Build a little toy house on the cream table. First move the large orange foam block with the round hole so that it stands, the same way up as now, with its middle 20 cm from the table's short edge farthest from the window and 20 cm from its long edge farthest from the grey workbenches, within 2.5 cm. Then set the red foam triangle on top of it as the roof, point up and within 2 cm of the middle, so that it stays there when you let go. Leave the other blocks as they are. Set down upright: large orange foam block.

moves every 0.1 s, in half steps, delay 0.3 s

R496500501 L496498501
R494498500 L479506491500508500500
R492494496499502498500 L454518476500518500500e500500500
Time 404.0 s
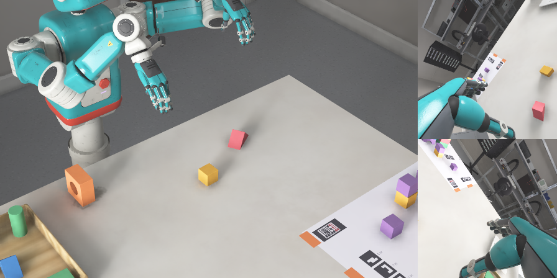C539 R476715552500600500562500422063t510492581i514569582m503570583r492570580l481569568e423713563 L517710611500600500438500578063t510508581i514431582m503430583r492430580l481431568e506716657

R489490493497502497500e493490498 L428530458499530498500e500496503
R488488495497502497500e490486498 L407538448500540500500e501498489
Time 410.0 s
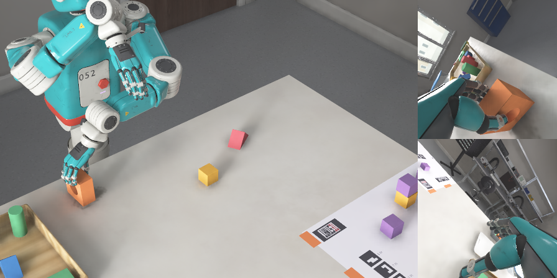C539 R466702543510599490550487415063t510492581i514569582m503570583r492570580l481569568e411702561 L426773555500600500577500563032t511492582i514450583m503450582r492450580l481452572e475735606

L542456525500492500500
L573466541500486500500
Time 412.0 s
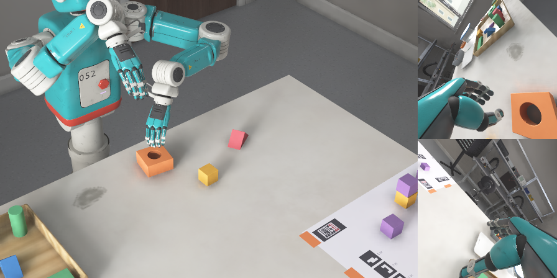C539 R466701543510599490550486415063t510492581i514569582m503570583r492570580l481569568e411702561 L471762578500600500530500595022t510485582i514453583m503453583r491453581l482452572e505730640

Lt500530488i500475490m500469490r500468491l496472488
Lm500479491r500473489l497474485
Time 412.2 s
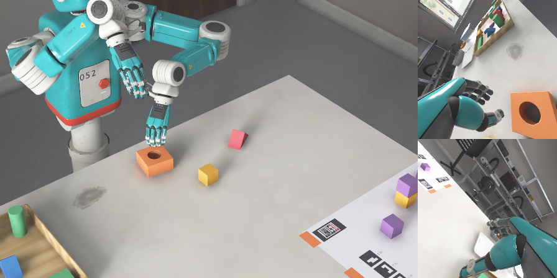C539 R466701543510599490550486415063t510492581i514569582m503570583r492570580l481569568e411702561 L471762578500600500530500595033t510490583i514446583m503449583r491451581l482451572e505730640

Li500492494m500491495r500483491l500484488
Lt500502496m500495496r500492495l502493493
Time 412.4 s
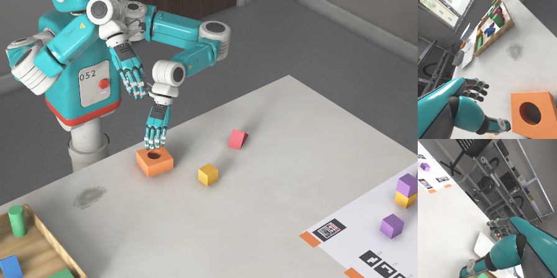C539 R466702543510599490550487415063t510492581i514569582m503570583r492570580l481569568e411702561 L471763578500600500531500595063t510512579i514424578m503429580r491435580l481440571e505730640

Lt499501498l501497496
L500496506500498503500t500496503i500505504m500505504r500505504l502504504
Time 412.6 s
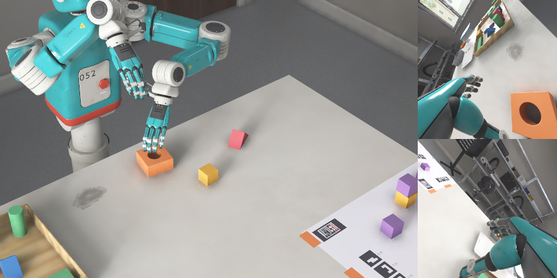C539 R466702543510599490550486415063t510492581i514569582m503570583r492570580l481569568e411702561 L471762578500600500531500595063t510523572i514417573m503416574r491417572l478422560e505730640

L502488512504492507500i500505504m500504504r500505504
L504490515506482516500i500505504m500505504r500505504l501505505
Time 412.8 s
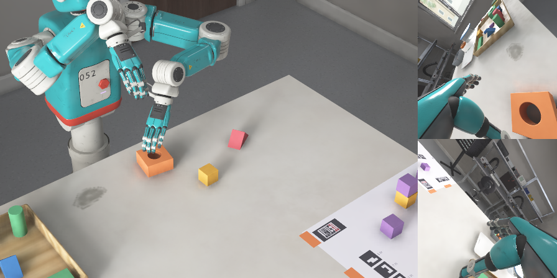C539 R466702543510599490550486415063t510492581i514569582m503570583r492570580l481569568e411702561 L471762578500600500531500595063t510524570i514413570m503414572r491413569l480419556e505730640

L507498515508470528500t500498502i500505503m500505503r500506504
L508506516505462535500i500505504
